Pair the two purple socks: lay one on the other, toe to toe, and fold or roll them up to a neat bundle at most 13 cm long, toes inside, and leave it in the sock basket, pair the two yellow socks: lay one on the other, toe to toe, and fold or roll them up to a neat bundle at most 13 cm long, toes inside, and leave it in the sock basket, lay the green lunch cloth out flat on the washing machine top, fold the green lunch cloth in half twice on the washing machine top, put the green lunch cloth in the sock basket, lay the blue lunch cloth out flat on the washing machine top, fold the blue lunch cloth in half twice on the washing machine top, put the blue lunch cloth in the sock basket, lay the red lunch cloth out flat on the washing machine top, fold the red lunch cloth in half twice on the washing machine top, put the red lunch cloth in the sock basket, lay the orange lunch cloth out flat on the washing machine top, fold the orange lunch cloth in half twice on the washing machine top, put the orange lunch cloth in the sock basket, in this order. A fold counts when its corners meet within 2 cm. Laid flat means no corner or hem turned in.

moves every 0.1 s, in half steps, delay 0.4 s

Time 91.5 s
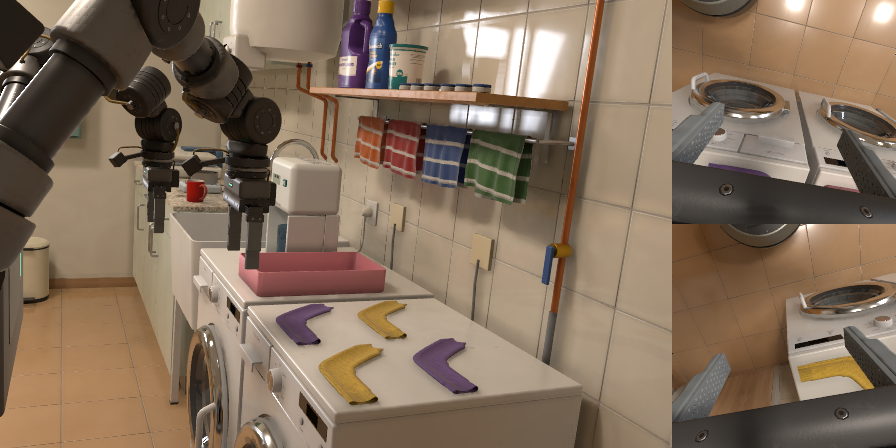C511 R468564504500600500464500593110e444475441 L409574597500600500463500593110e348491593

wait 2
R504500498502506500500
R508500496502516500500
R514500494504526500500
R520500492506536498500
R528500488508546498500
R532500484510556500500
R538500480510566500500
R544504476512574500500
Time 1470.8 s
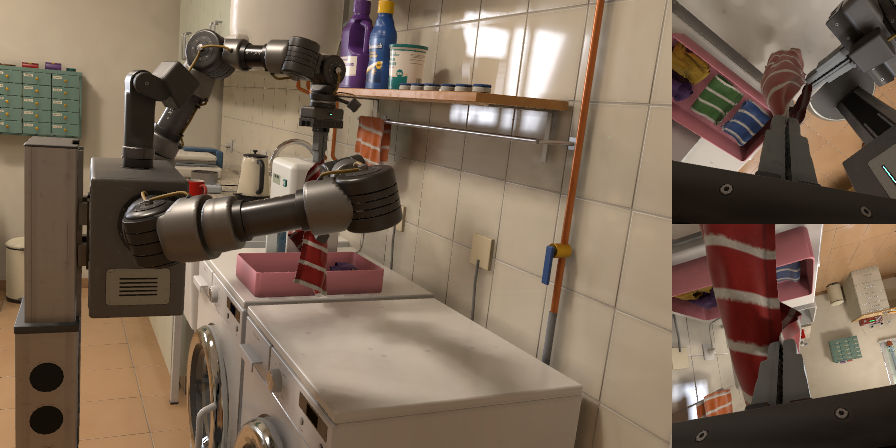C511 R489572640470550581406500466002e517538520 L493537651500600500436500423002e424478660

R502496494498500498500 L498500500500484500500
R502496490 L498500500500478500500
R502496488 L498500500500472500500
R504494488498500500500 L498502498500468500500
R506492486496500500500 L498502498500464500500
R506492486496500498500 L496502500500460500500
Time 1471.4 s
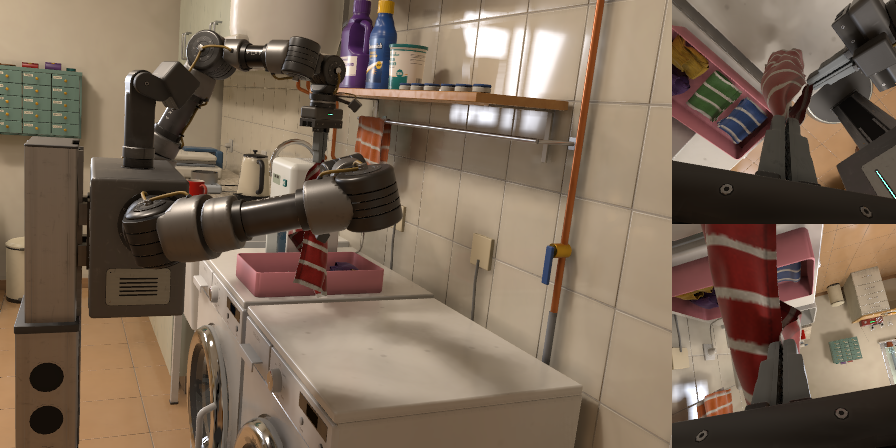C511 R490572639471551581406500466002e517537520 L493537651500600500444500417002e424478661

R506494486496500498500 L496500500500458500500
R504494486 L498500500500460500500
R504494486496500500500 L498500498500462500500e502502500
R504494486 L498502498500464500500
R504494488498500498500 L498502500500468500500
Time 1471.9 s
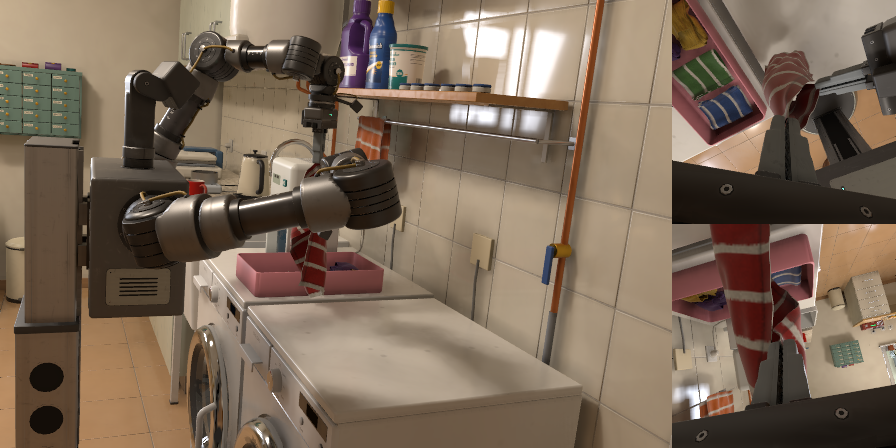C511 R491570635471553580406500466002e516535517 L492537651500600500473500404002e426479662

R504496490498500498500 L498500500500472500500e496496500
R502498494 L498500500500480500500
R502498496498500500500 L498500500500488500500
L500500500500494500500
L500500500
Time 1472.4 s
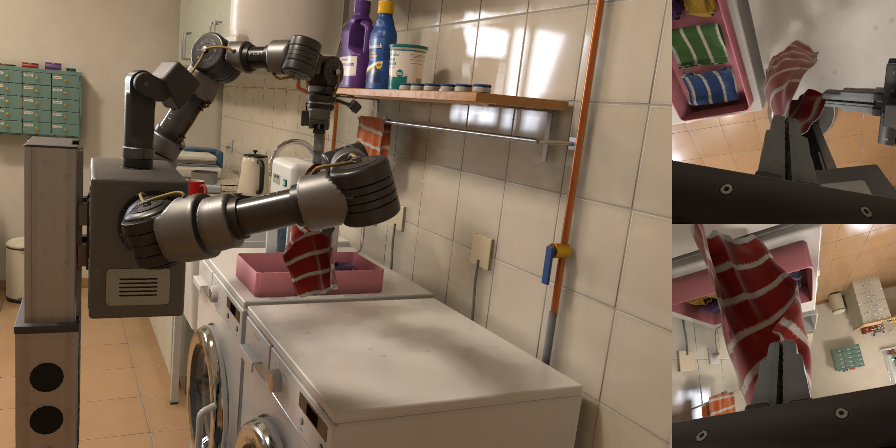C511 R492569632472555578406500466002e515534514 L492538651500600500503500400002e426480663

hold
hold
hold
hold
hold
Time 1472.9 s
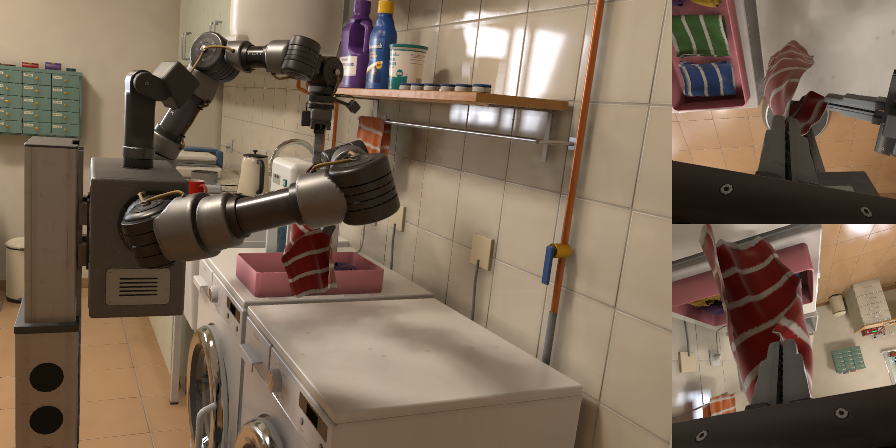C511 R492569632472556578406500466002e515533514 L492538650500600500509500400002e426479663

hold
hold
hold
hold
hold
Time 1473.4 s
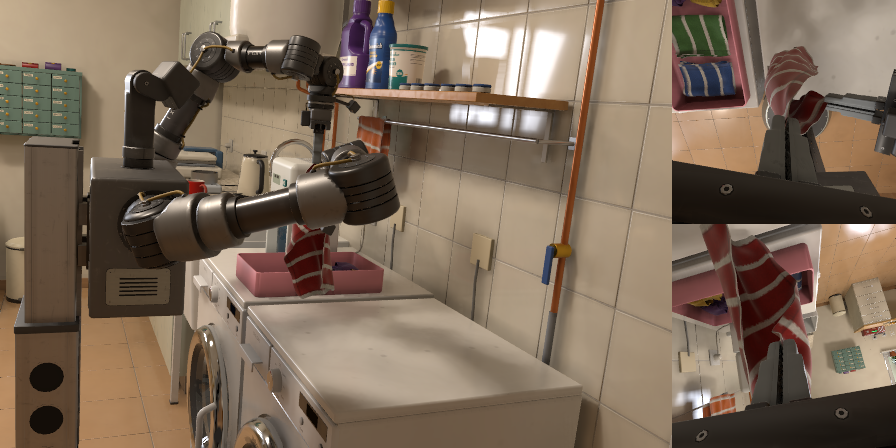C511 R492569632472556578406500466002e515533514 L492538650500600500509500400002e426479663

hold
hold
hold
hold
hold
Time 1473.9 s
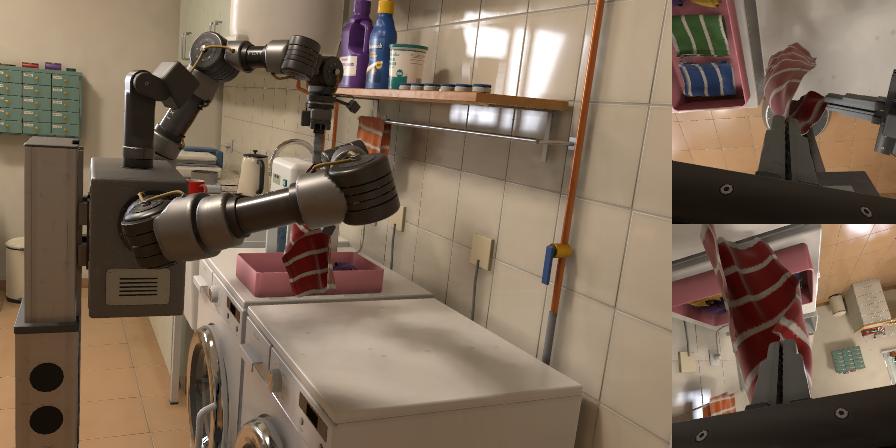C511 R492569632472556578406500466002e515533514 L492538650500600500509500400002e426479663

hold
hold
hold
hold
hold
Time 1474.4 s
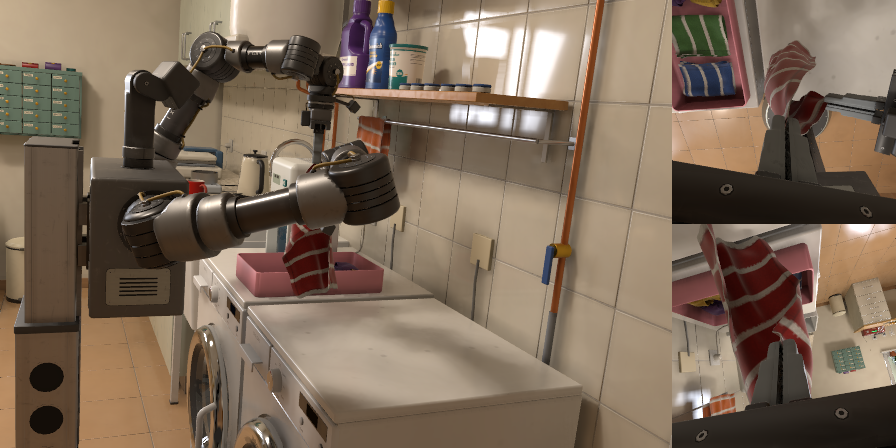C511 R492569632472556578406500466002e515533514 L492538650500600500509500400002e426479663

hold
hold
hold
hold
hold
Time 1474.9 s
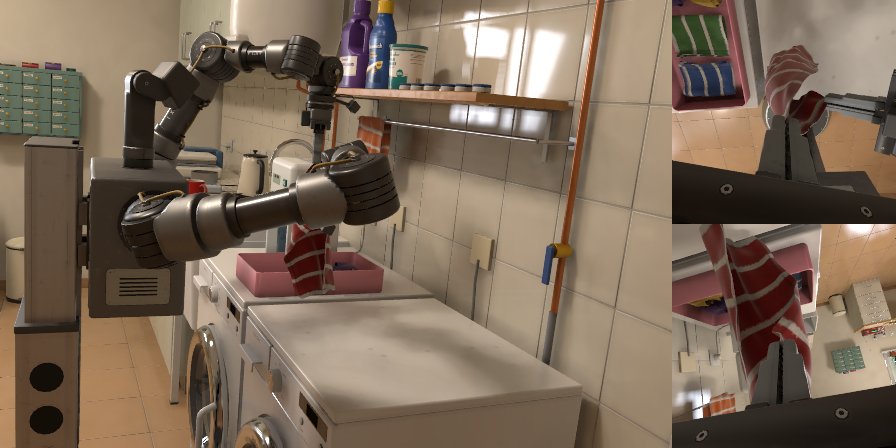C511 R492569632472556578406500466002e515533514 L492538650500600500509500400002e426479663

hold
hold
hold
hold
hold
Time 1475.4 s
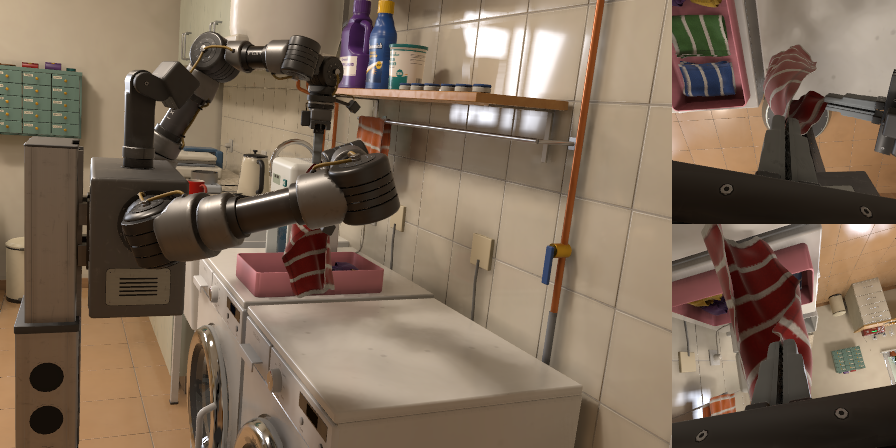C511 R492569632472556578406500466002e515533514 L492538650500600500509500400002e426479663

hold
hold
R500498498 L500500500500496500500
R502498496498500498500 L500500500500494500500
R504496494496500496500 L500500500500490500500
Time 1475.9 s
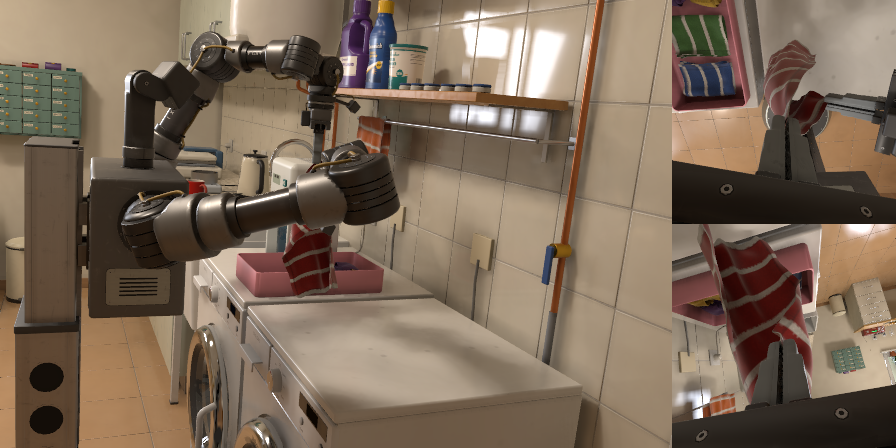C511 R492569632472556578406500466002e515533514 L492538650500600500509500400002e426479663

R506494494496500496500 L502500500500484498500
R508492492494500496500 L502502502500480498500e494498510
R510490490492500494500 L502502502498476498500
R512488488492500492500 L502502502498472496500
R514486488490500492500 L504502500500468496500e498502512
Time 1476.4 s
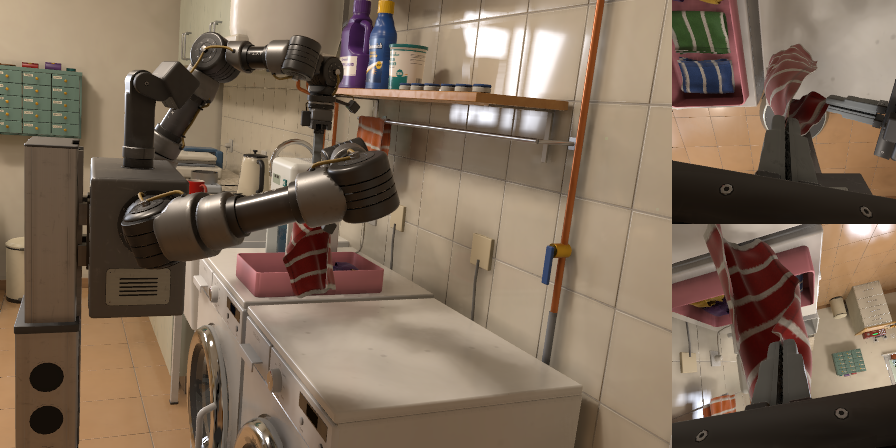C511 R493568631473558577406501466002e514532513 L492538650501600500516500401002e426480663

R516486488490502490500 L504502502500466496500
R516486486488502490500 L504502500500464496500
R518486484488502490500 L504502502500462496500
R518486484488500490500 L504502502500462496500e498502508
R520484484488500488500 L506502502498460494500e492498508
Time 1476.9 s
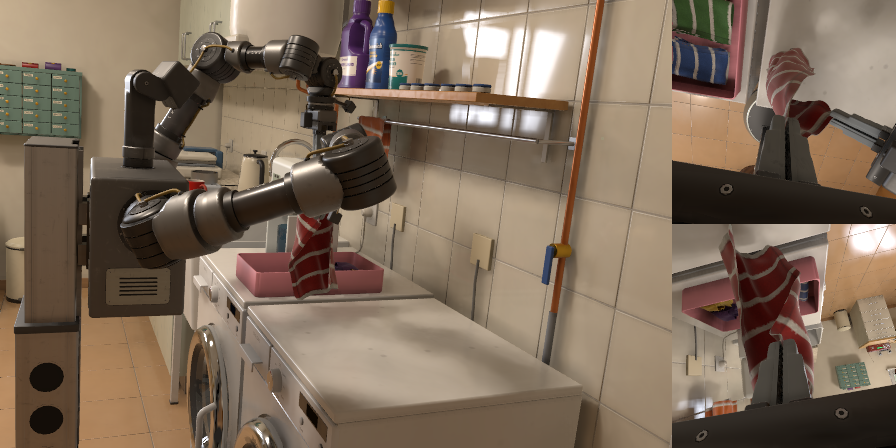C511 R496565628477565572406504466002e511525514 L493538651503600500540499408002e426479666

R520484484488502488500 L506502502498460494500
R518482486488502488500 L506502504500462494500
R518484488488502488500e478458510 L506504504500464494500e502502508
R520484488486502488500 L506504504500464494500
R520484488488502488500 L506502502500466494500e498498504
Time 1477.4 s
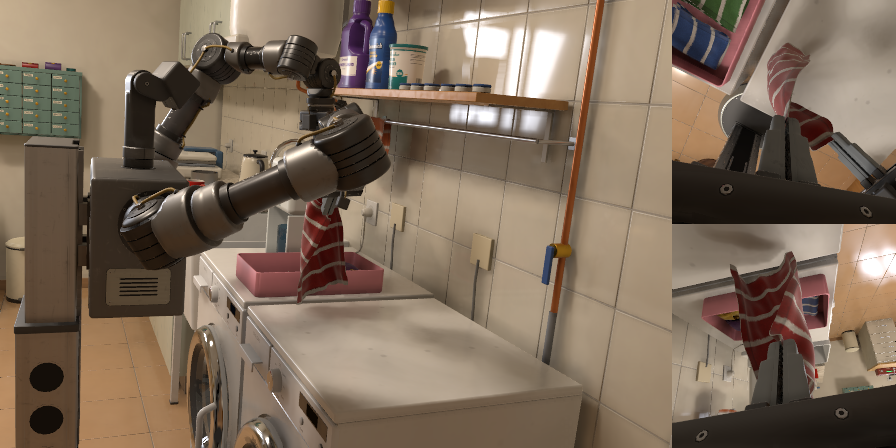C511 R501561624484574565406509466002e507517514 L494539651508600501568496427002e426480669

R518484490488500488500 L506502502500468494500
R518486490488500488500 L506502502500472494500
R518488492490502488500 L508502504498474494500
R520488496490504488500 L510502506498474494500e498502506
R522486496488504488500 L514504504498474492500e496500504
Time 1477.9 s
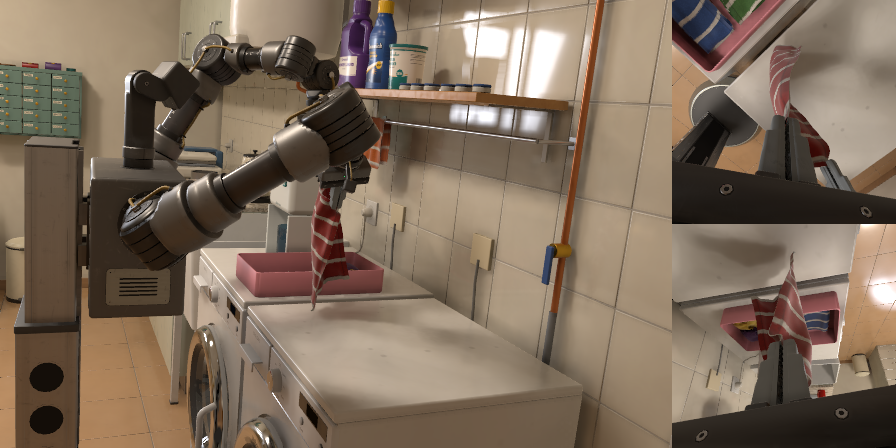C511 R506558621492581558407515466002e503510517 L496540652512599504586492449002e426480670

R524486496488504486500 L516502504498476490500e496500506
R526484496488504484500 L518502506496474488500
R528484496488506484500 L520504508496474488500
R528484498486506484500 L522504508496474488500
R530484498486506484500 L524502510498474486500
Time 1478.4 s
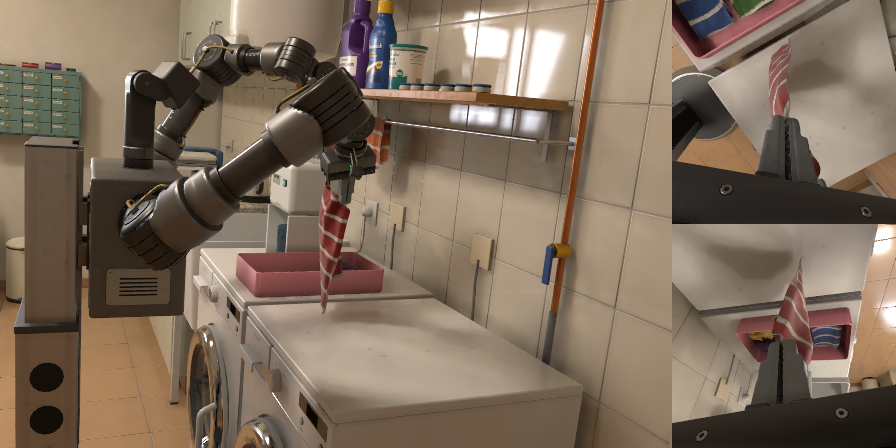C511 R511554619503587549408522467002e497501522 L499540653517598506595485472002e426481672

R530484498486506482500 L526502508498474486500
R532484498486506482500 L526502508496476486500
R532484498486508482500 L526502508496476486500
R532484500488508484500 L526502510496476484500
R528484500488506484500 L526502512498478486500
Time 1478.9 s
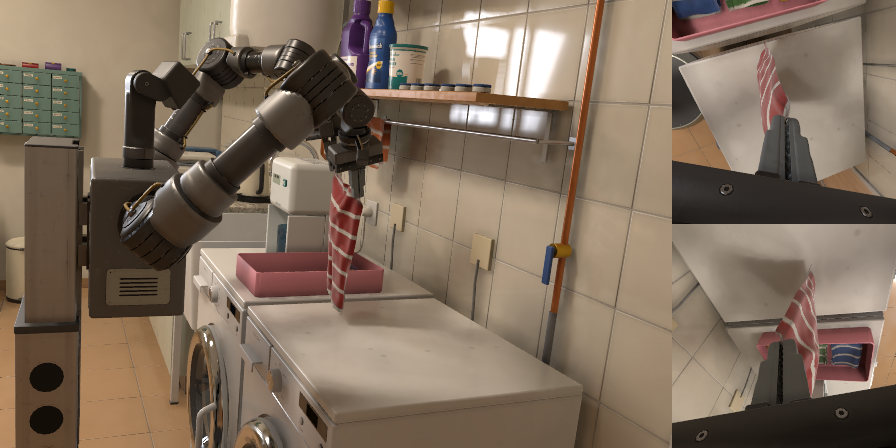C511 R519550618517591538410530468002e491494530 L505541655527596508596474495002e428482676

R528486498488506484500 L524502510498480486500
R526486498490506486500 L524502508498480488500
R526488498490506486500 L522502508498482488500
R522488500492506488500 L520502508498484490500
R520488500492504488500 L518500508498486490500
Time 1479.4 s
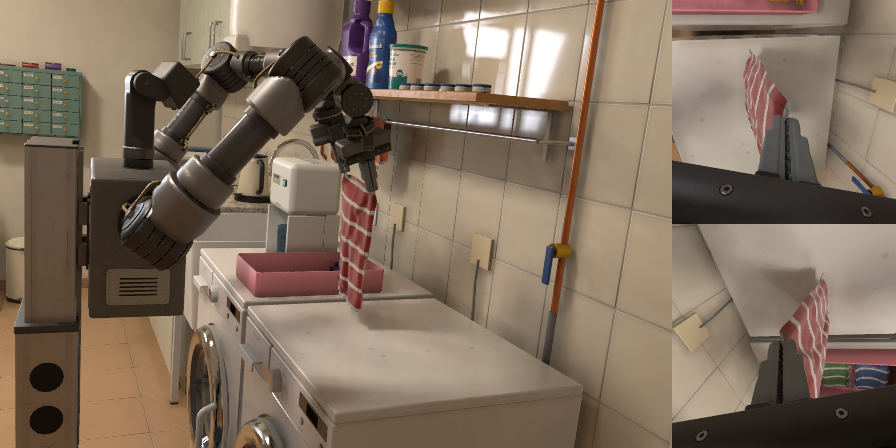C511 R526546618530591527413538469002e486490538 L511542657535593511592464513002e430484678

R516490500494504490500 L514500506498488492500
R514492498494504492500 L512500504498490492500
R510496498 L508500504
R506498498496502496500 L506500504500496498500
R504500498
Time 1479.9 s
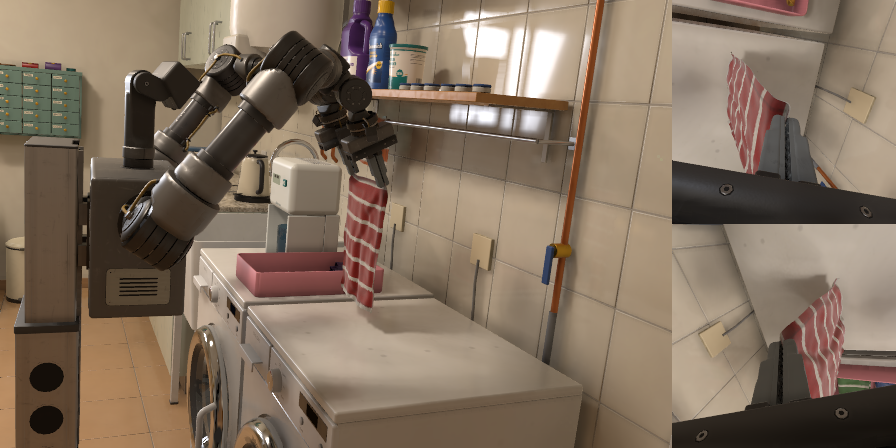C511 R532543618541589519416545469002e481487546 L516542659542589515585455527002e433486679

L500502502502498500500
R500498498500500500500
L498500502
hold
hold
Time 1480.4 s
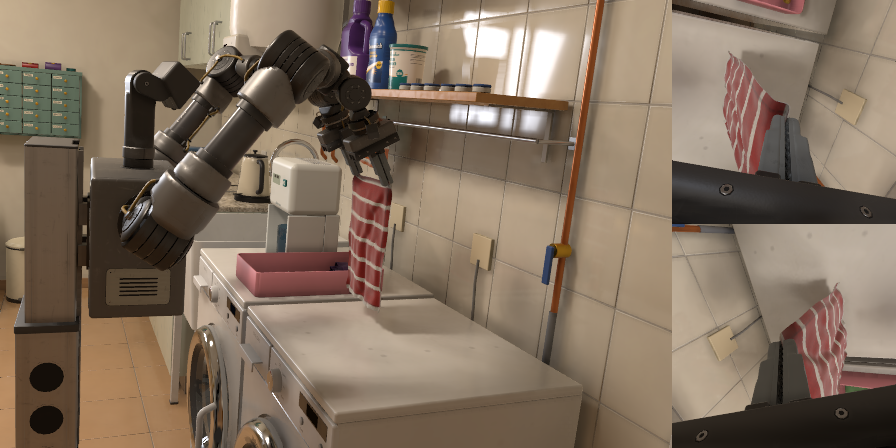C511 R534543618544588516417547470002e480486549 L518542659544588515583453530002e433486679

hold
hold
hold
hold
hold
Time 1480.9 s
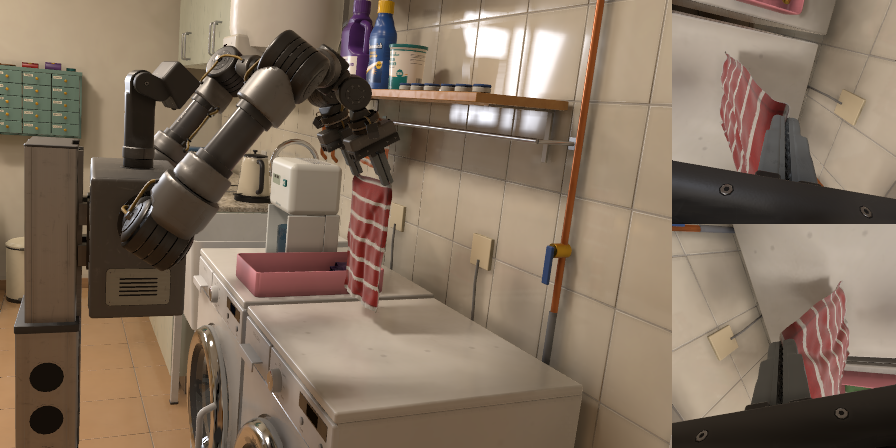C511 R534542618544588516417547469002e480486549 L518542659544588516583453530002e433486679

hold
hold
R506502500500500498500 L504502506502500498500
R514502504 L512502508
R526504508502500494500 L524504512502500496500
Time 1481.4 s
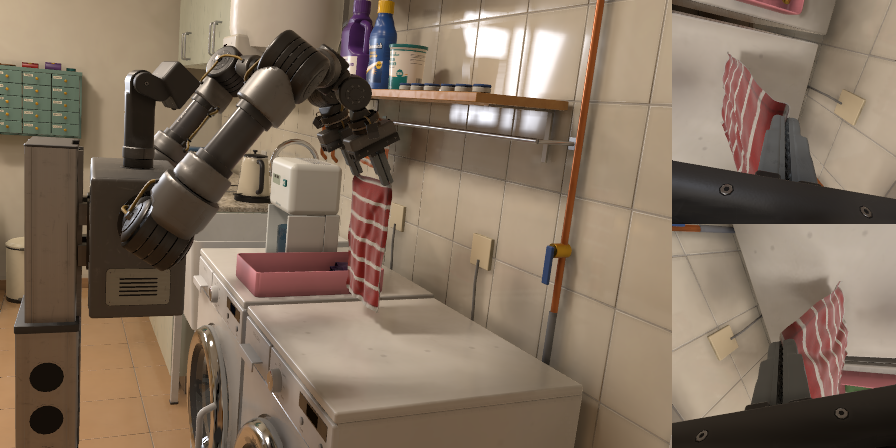C511 R534542618544588516417547469002e480486549 L518542659544588516583453530002e433486679

R538506512502502492500e506506510 L536506516504500494500
R546510514504500490500e510510512 L544510520506500490500
R552510516504500488500 L550510522506498488500
R554510518504500488500 L552512524506498488500e520514496
R554512518504502488500 L552512522506500488500e522514496
R550514516504500488500 L548514520504500490500e520516498
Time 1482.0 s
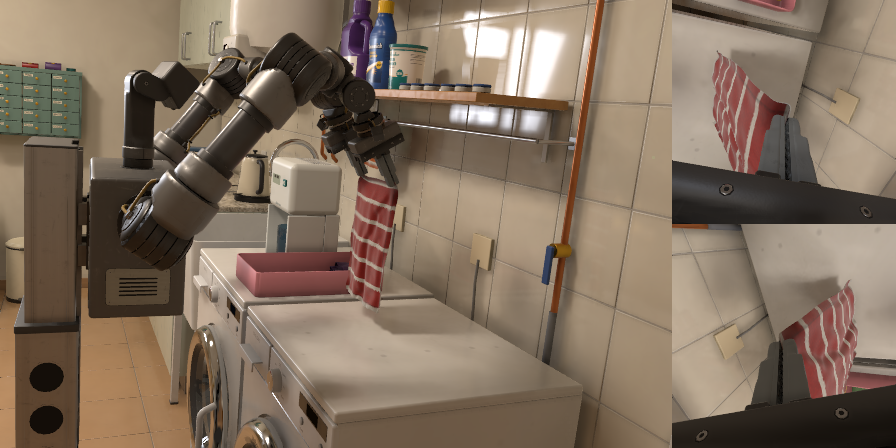C511 R539543620547586517419550470002e482488551 L524543661548586517581450529002e436488679

R542514512504500490500 L540514520504500492500
R532514508504500492500 L530514516504500492500
R522516504 L518516510
R508520500 L504518506
R496520496 L494520502
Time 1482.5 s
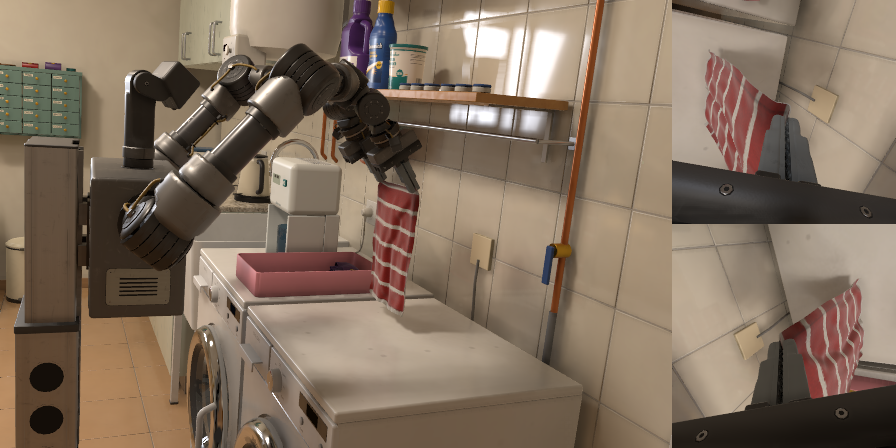C511 R552546625555581520424559472002e487493555 L536546666555581519576441528002e442493679

R486524492 L484524498
R480528490 L478528496
R476530488 L474530494
R474528488 L472530494
R470526486 L468526492
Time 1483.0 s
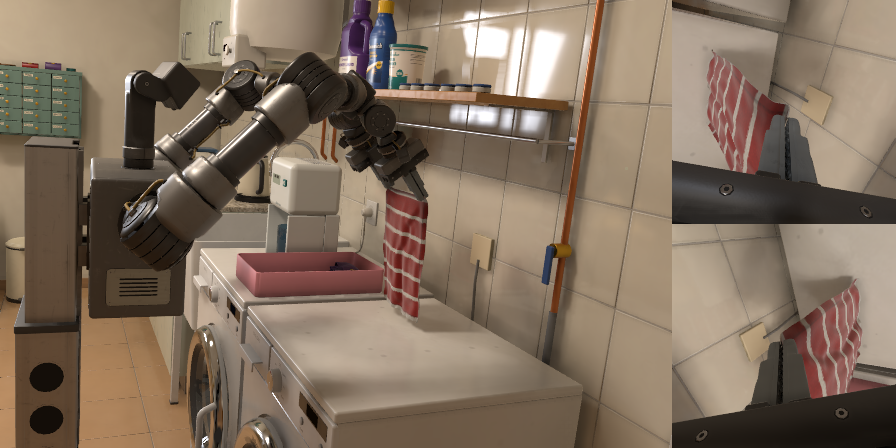C511 R555551626557579522426561473002e489495554 L539551667558579520574439527002e443495681

R466524484498502502500 L464524490
R460522482e494490486 L458522488500500504500
R456524480498500504500e494490484 L454524486500498506500
R454524480498500506500 L452524486500498508500
R452524480496500508500 L450526486500500508500
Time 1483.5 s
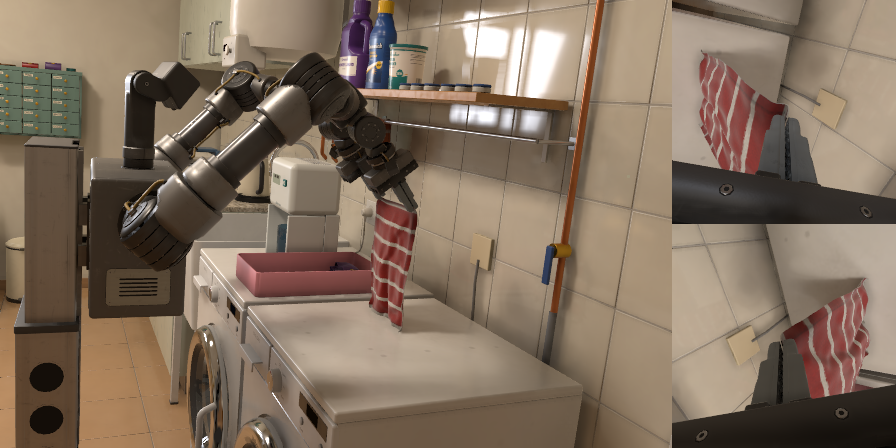C511 R548558623557579521426561473002e491495550 L533558665558579520574438527002e441495685

R454526480496500508500 L450526486498500508500e488492506
R452528480496500508500 L450526486498500508500
R450528480496502508500 L450528486498500508500
R450530478496502508500 L448530484498500510500
R450530478496500508500 L448532484498498510500
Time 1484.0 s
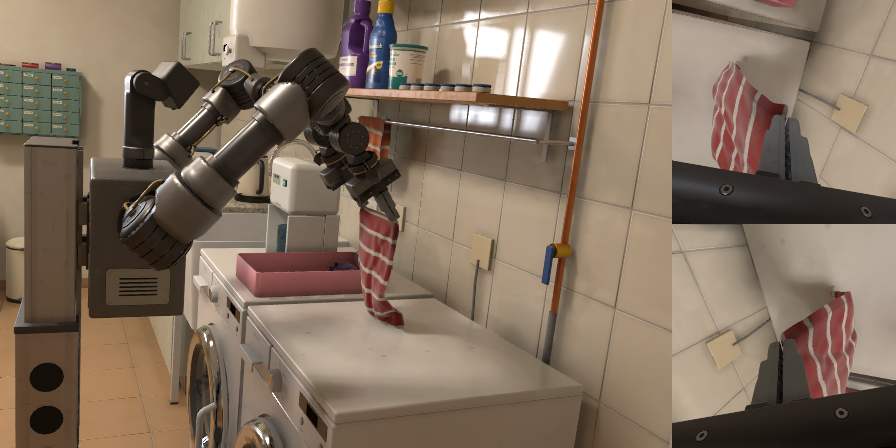C511 R538563620555581520424558472002e490493547 L523563661555581520576442528002e439494687

R448532478496500510500e496496490 L448532484498498510500
R448532478496502510500 L448532484498500510500
R448532478496502510500 L446532484498500512500
R450530480496500510500 L446532486498500512500e498496498
R452530480496500512500 L450530486498500512500e498496496
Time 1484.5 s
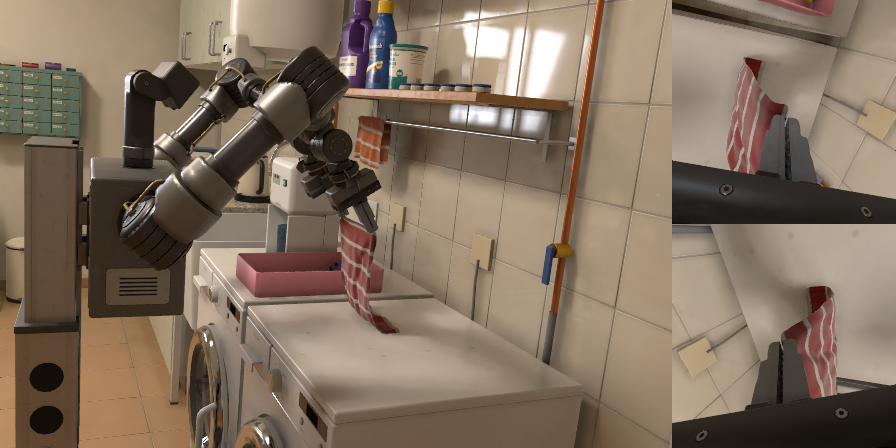C511 R526570615550585518420553470002e490493544 L511570657550585517580447530002e437493689

R450532478494500512500 L448530484498500514500
R448534476494500514500 L446534482496500516500
R446536478492500516500 L444536482496500516500
R444536478492500518500 L442536482496500518500
R444536476492500518500e506506502 L442536482494500520500
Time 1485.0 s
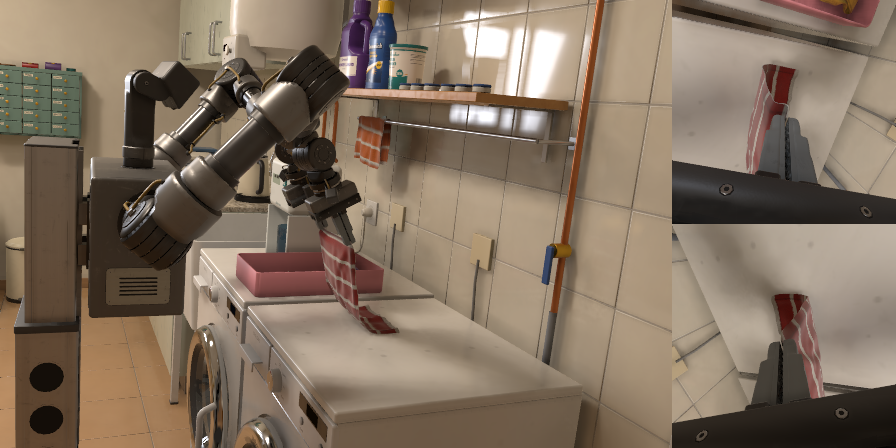C511 R513578610542590516416544469002e490493543 L497578652542589514584455531002e437493690

R446534476494500518500e506506500 L444534484494500520500
R450532480494500518500 L450532486496500518500
R456528482494500516500 L456528488496500516500
R468520486494502512500 L468520490498500512500
R480514490 L476514494498500508500
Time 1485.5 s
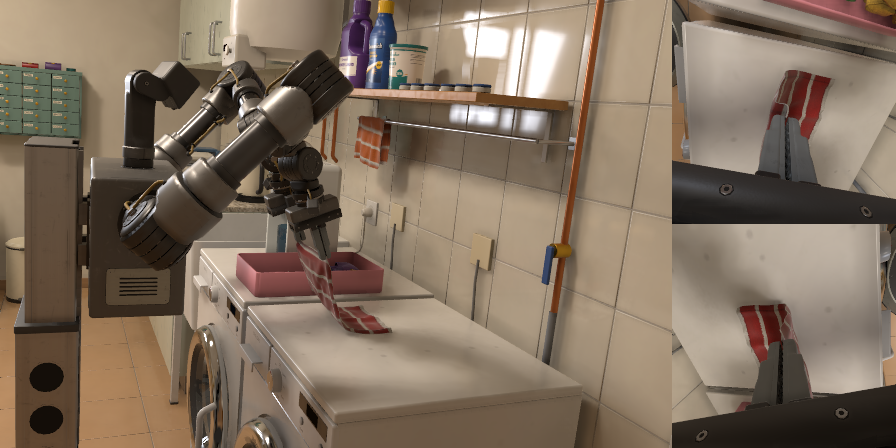C511 R501586606531594511411533467002e491494543 L485586647531594510589467533002e439495691

R488506494498500504500
hold
hold
L498500502502500502500
hold
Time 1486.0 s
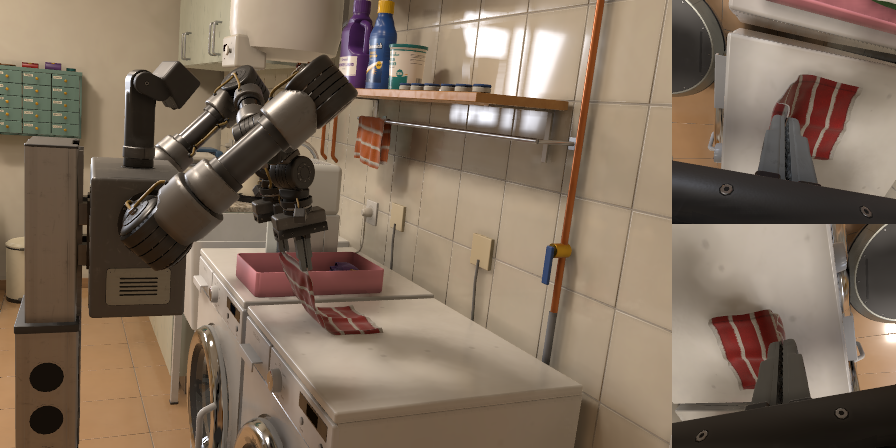C511 R491592602520598507408522467002e493496544 L475592644521598506592478534002e441497692

hold
R506504500498500502500 L504504506500500504500
R512510504496500506500 L510510508498500508500e504508504
R524516508494500512500 L520516514498500512500e512516508
R532518512494500514500 L528520516496502514500e518524512
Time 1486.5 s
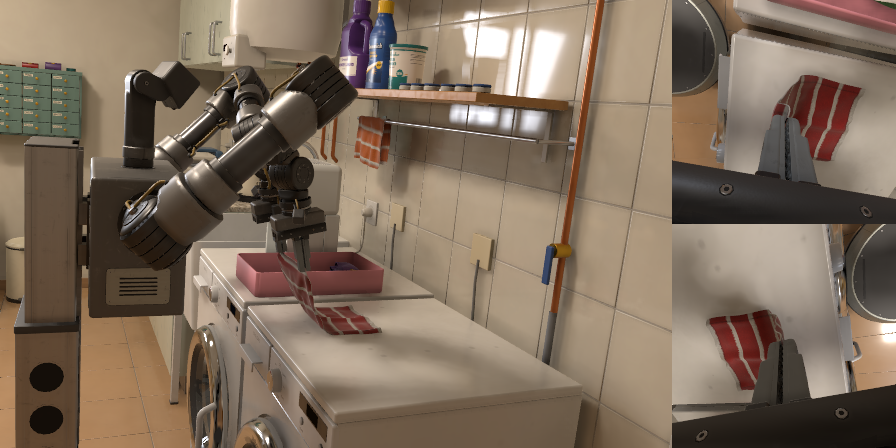C511 R491592602520598508408521466002e494496544 L475592644520598507592479534002e441497692

R536520514494500516500 L534520520496500516500
R536520514494500514500 L534520520496500516500
R536518514494500514500 L532518518496500514500
R534516512494500512500 L530516516496500512500
R534514512496502510500 L532514516498500512500
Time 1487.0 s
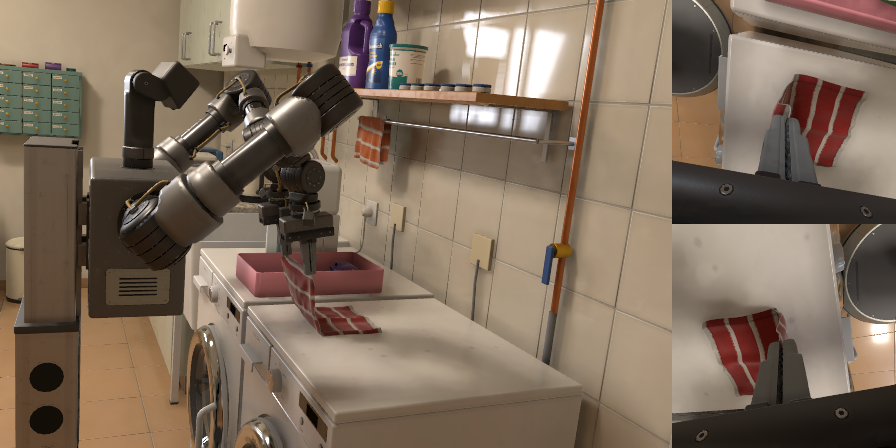C511 R496595604512599505407513466002e498502545 L480595646512599503593487534002e444502694

R536514512496500510500 L532514516498502512500
R538514512496500510500 L534514516498502512500
R536514514496500510500 L534514516498500512500
R536516514496500510500 L534516518498500510500
R534516512494500510500e502516530 L532516518498500510500
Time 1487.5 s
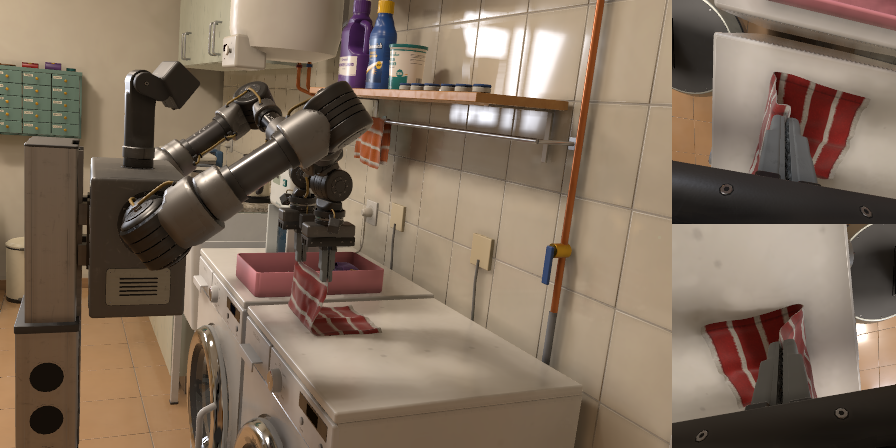C511 R505600608501600500406501466002e503508549 L489599650501600500594499535002e450508695

R534518512494500510500e502516532 L532518516498500510500
R534518512496500508500e502520534 L532520516498500510500
R534522512496500508500e506526534 L530524516498502510500
R534526512496500510500e504528536 L530524516496502510500
R534526512496500510500 L530524516498500510500
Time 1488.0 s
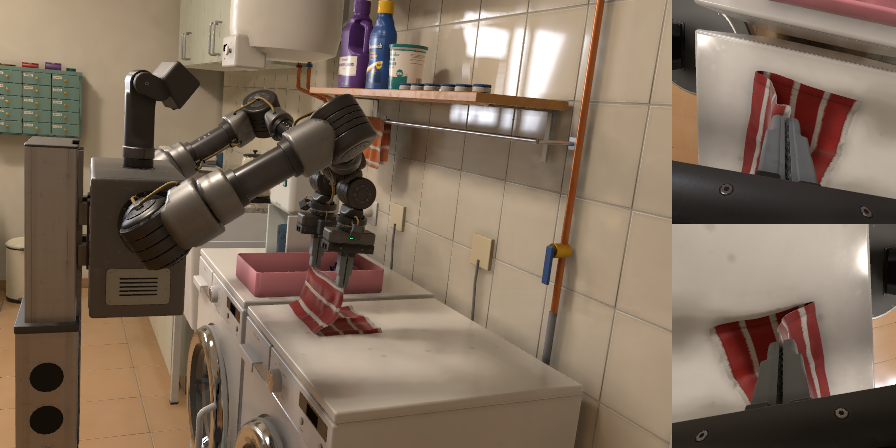C511 R514603612492600497407491466002e504513556 L497603653492600497593508535002e455513692

R532526512496500508500 L530528516498500508500
R530526510496500506500 L528528514498500508500
R528528510498500506500 L524528512498500506500
R526532508498500504500 L524532512500500506500
R526536508498500504500 L524534510500502506500
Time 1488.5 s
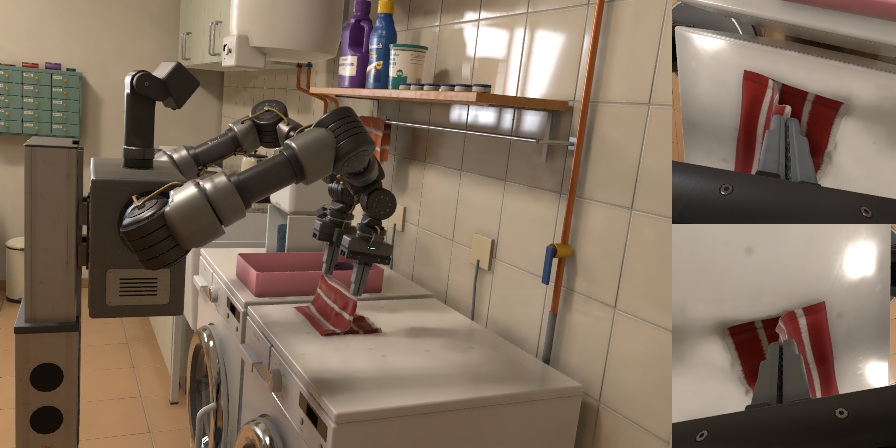C511 R522609615483598494408482466002e505520566 L506609657484599494592517534002e461520687

R524538506498500504500e506546530 L522538510
R522538506498500504500e506548528 L520536510500500504500
R516530504e504536522 L514532508
R512522502e502526518 L510522508500500502500
R506512500
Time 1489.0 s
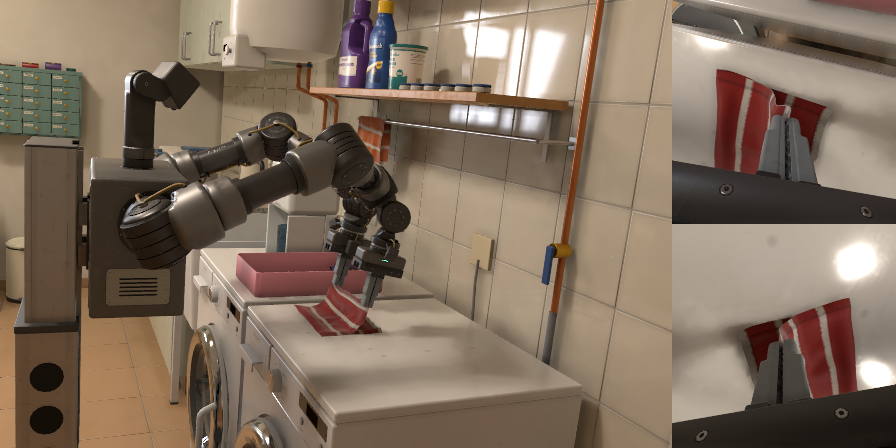C511 R529617618479597492409478466002e506529574 L512617659479597492592522533002e467528681

L500502502
hold
hold
hold
R502504498 L500504502
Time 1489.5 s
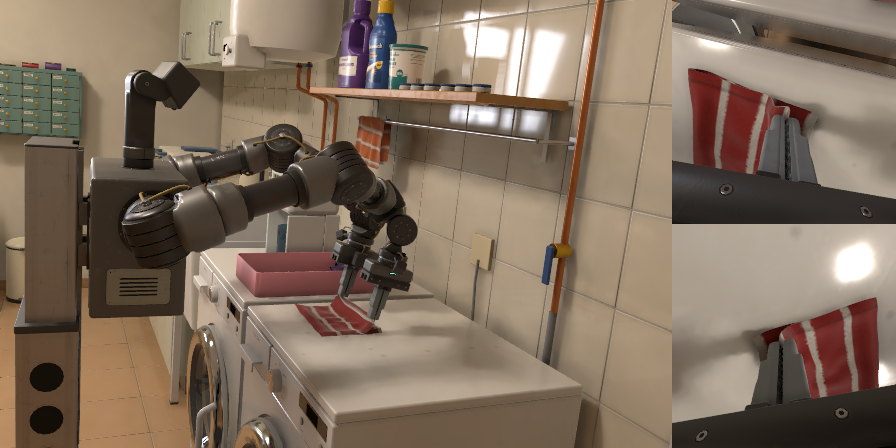C511 R532623619478597492409476466002e507535577 L515622661478597491591524534002e470532679

R504508498 L502508502
R506514498 L506514502e510522492
R508518498 L508518504e512530492
R510520500 L508520504e512528490
R508518500 L506518504e510522490
R504514498 L504514502
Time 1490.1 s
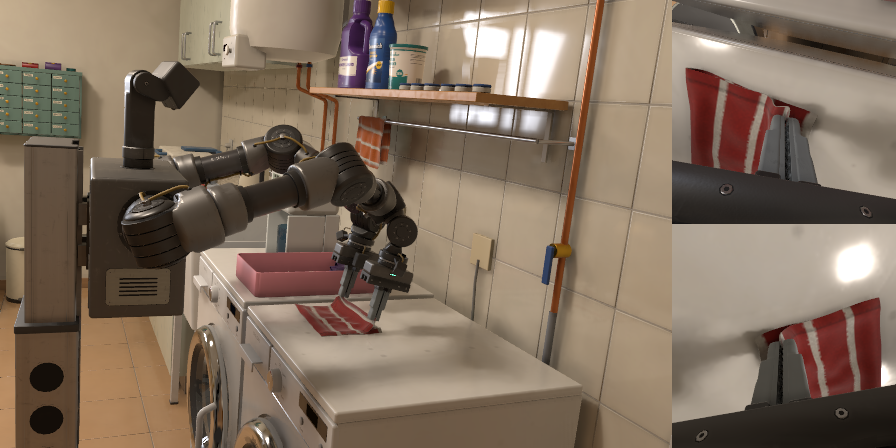C511 R533624619478597492409476466002e507536578 L516623661478597491591524534002e470534678

R502510498 L500510502
R502508498 L500508502502502498500
R502508500500500498510 L500508502502502498510
R504508500502500494507 L502508504502500496507
R506508500502500492512 L504508504504500494512
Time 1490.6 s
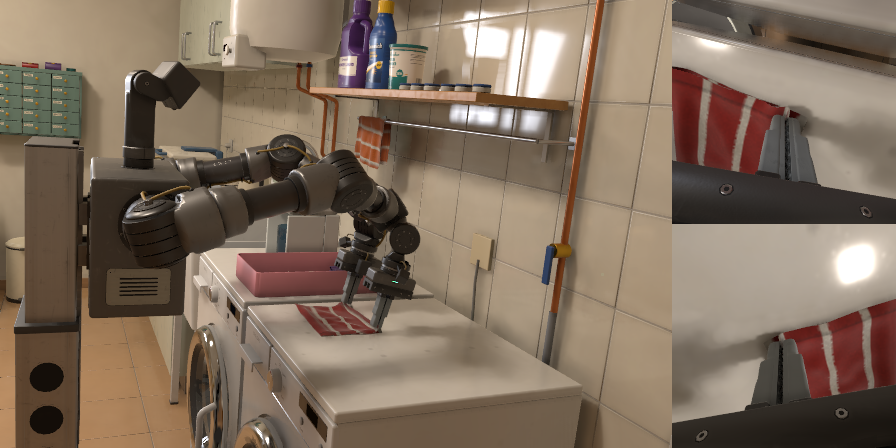C511 R535628619478597492409476466002e507539579 L518628661478597491591524534002e472539677

R506506502504500490500 L504508502506500490500
R506504504506500486513 L506504502506500486514
R508500502508500482500 L508500504506500480500
R506498502508500478508 L508496502508502478508
R508496504508500476500 L508496502508500476500
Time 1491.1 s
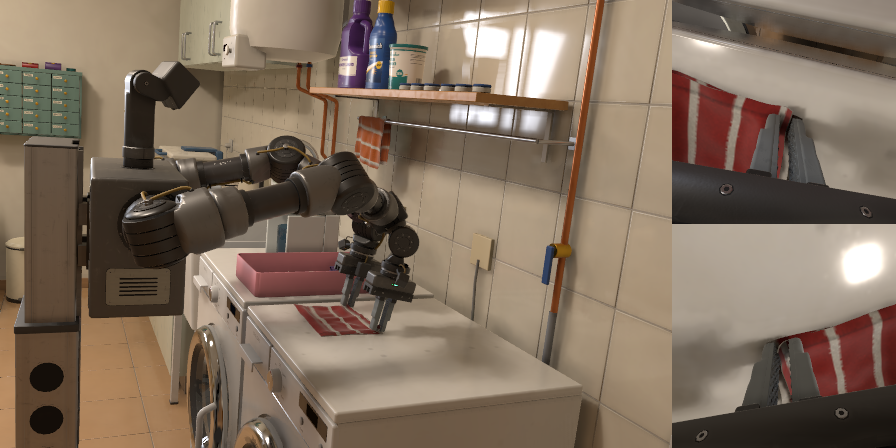C511 R536630619482598493408481466007e508539577 L519630662482598493592520534014e472539679

R508494506508500478500 L510496502508500478500
R510496504508500484500 L512498504506500482500
R512500504506500488500 L512498504504500488500
R514502504504500492500 L514500504502500492500
R514500506502500494503 L514500506502500494503
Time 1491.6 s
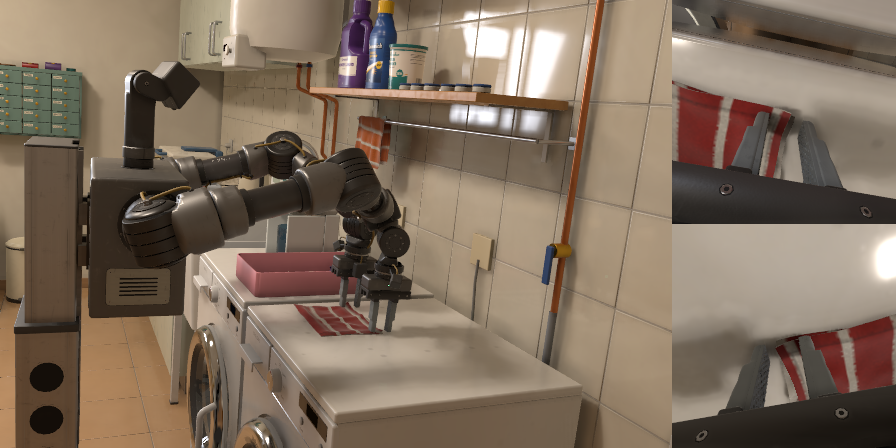C511 R538630620500600499406499465030e511536568 L521630662499600500594501535030e468536688

R512500504502500496500 L512500506502500494500
R510500504500500496500 L510500504502500496500
R506502502
R504502500 L502502500
R502502500
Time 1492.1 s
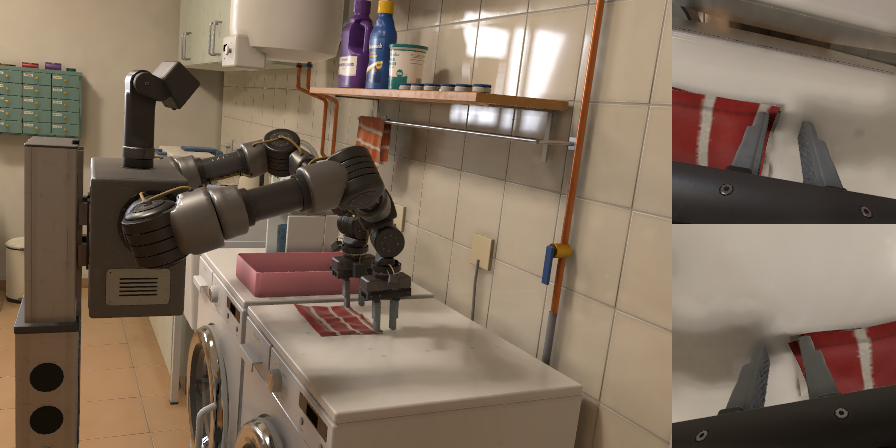C511 R541629622508600503407509466032e512535567 L524630664508600503594491534031e468536689

R500502500 L500502500
R500498500 L500498500
R500494500 L500496500
R500490500500500502500 L500490500500500502500
R498486500500500504503 L500484500498500504503
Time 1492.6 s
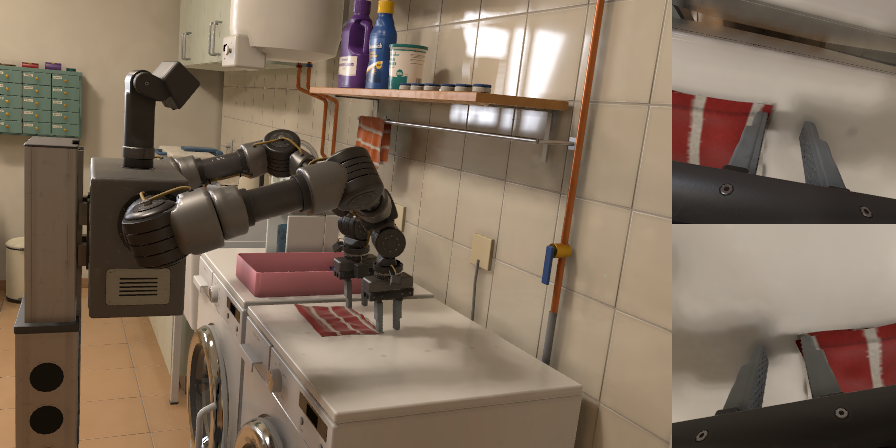C511 R542630622509600503407510466033e511536568 L525630664510599503593490534033e468536689

R496478498 L496478498
R492474496498500504500 L492474496498500504504
R486468496 L486468496
R482462494498500504500 L482464494498500504500
R480462492498500504500 L480462494498500504500
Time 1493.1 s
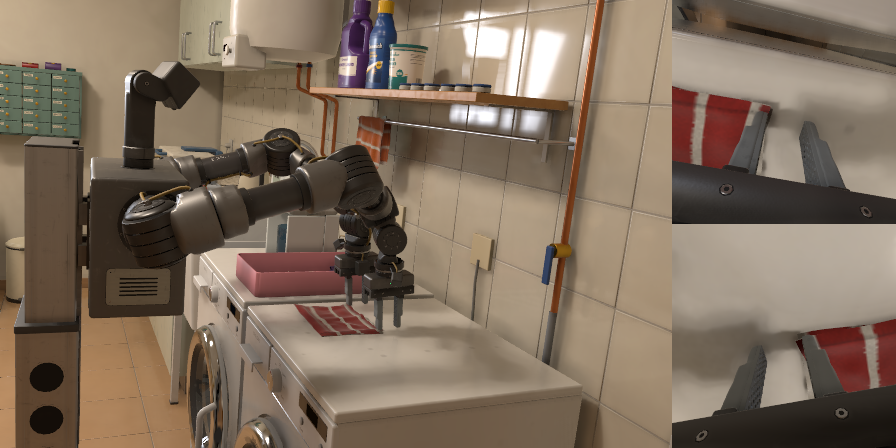C511 R542627622508600503406508466036e511534567 L525627664508600503594492534036e468535688

R480466492498500504504 L480466492500500504503
R484474494 L484472494500500504500
R490482496500500504500 L490482494
R494490498 L496490498
L498498500
